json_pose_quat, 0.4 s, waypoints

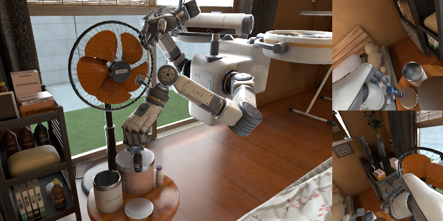R 389 33 780, 61 47 -64, 64 -77 4, 8, tips 15 35 124, 21 58 125, 4 58 125, -13 59 122, -27 61 109. L 551 223 515, -2 0 -100, -99 -16 2, 5, tips 15 -33 124, 16 -62 125, 6 -45 63, -10 -41 57, -22 -41 51. Camera 829 762 885, -53 -75 -39, -82 57 1
{"right": {"position": [0.389, 0.033, 0.780], "rotation": [0.128, -0.849, -0.313, -0.406], "gripper": 0.008, "thumb": [0.015, 0.035, 0.124], "index": [0.021, 0.058, 0.125], "middle": [0.004, 0.058, 0.125], "ring": [-0.013, 0.059, 0.122], "little": [-0.027, 0.061, 0.109]}, "left": {"position": [0.551, 0.223, 0.515], "rotation": [0.005, 0.760, -0.650, -0.007], "gripper": 0.005, "thumb": [0.015, -0.033, 0.124], "index": [0.016, -0.062, 0.125], "middle": [0.006, -0.045, 0.063], "ring": [-0.010, -0.041, 0.057], "little": [-0.022, -0.041, 0.051]}}

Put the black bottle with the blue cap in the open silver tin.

{"right": {"position": [0.389, 0.032, 0.779], "rotation": [0.128, -0.850, -0.310, -0.407], "thumb": [0.015, 0.035, 0.125], "index": [0.021, 0.058, 0.126], "middle": [0.004, 0.058, 0.124]}, "left": {"position": [0.617, 0.180, 0.503], "rotation": [0.003, 0.761, -0.649, -0.006], "gripper": 0.000, "thumb": [0.016, -0.045, 0.120], "index": [0.017, -0.051, 0.122], "ring": [-0.010, -0.043, 0.056], "little": [-0.021, -0.041, 0.052]}}
